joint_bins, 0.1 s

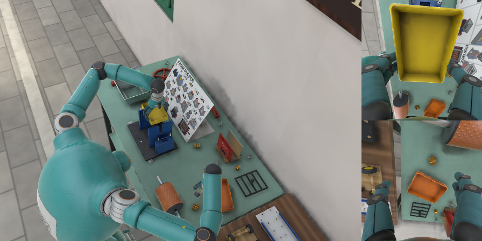R joints 76 90 -63 118 96 -83 -44, 401 -336 173, 1 0 -100, 0 100 0, 126, tips 0 -75 146, 12 74 147, -12 74 147. L joints 103 59 -79 99 -83 93 50, 488 183 225, 3 12 -99, 98 -19 0, 94, tips 0 58 146, 12 -53 147, -12 -53 147. Torso joints 467. Base. Camera -172 -766 1581, 42 47 -77, 78 -63 4

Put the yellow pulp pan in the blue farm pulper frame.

128 128 128 128 128 128 128 255 128 128 128 128 128 128 128 128 128 126 128 127 129 127 127 129 159 128 128 128 128 128 128 128 128 128 128 128 128 128
